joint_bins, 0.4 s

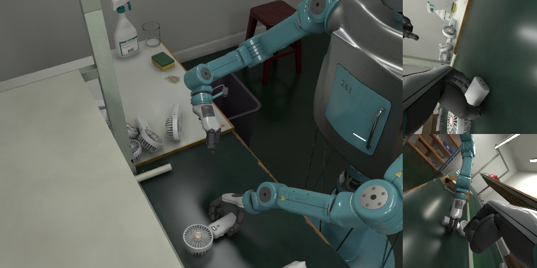R joints 29 40 -23 98 89 -65 -61, 477 -177 169, 19 29 -94, 20 92 33, 0, tips 22 45 80, 17 48 125, 6 44 75. L joints 66 13 -105 73 25 -24 11, 523 -25 18, 49 8 -87, -17 99 0, 51, tips 15 -13 124, 21 -80 125, 4 -80 125. Torso joints 339. Camera 871 598 1073, -31 -65 -69, -89 45 -3

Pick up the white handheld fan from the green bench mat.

128 128 128 128 128 128 128 0 128 128 128 128 128 128 128 128 128 128 128 128 128 128 128 128 115 128 130 128 128 133 128 128 133 128 128
